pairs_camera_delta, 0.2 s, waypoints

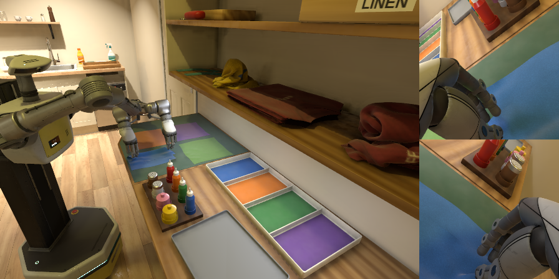R -409 78 1245, -2 89 46, 49 40 -77, 11, tips 16 36 135, 26 64 136, 6 64 136, -11 43 71. L -237 37 1337, -2 89 46, -49 -41 77, 11, tips 16 -37 135, 26 -64 135, 6 -65 136, -11 -43 71. Base. Camera 699, 2 -89 -46

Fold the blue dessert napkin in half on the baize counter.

R: position x=+7 y=+10 z=-2 rotation rx=+0.0 ry=+0.3 rz=+0.2 grip=-6 thumb thumb_x=+1 thumb_y=+6 thumb_z=-2 index index_x=-1 index_y=-3 index_z=-1 middle middle_x=+0 middle_y=-2 middle_z=-2 ring ring_x=+0 ring_y=+0 ring_z=-1 | L: position x=+3 y=+9 z=+3 rotation rx=+0.0 ry=+0.1 rz=-0.1 grip=-6 thumb thumb_x=+0 thumb_y=-4 thumb_z=-1 index index_x=+0 index_y=+2 index_z=+0 middle middle_x=+0 middle_y=+3 middle_z=-1 ring ring_x=+0 ring_y=+0 ring_z=+0 | base forward=+0 left=+0 turn_left=+0.0
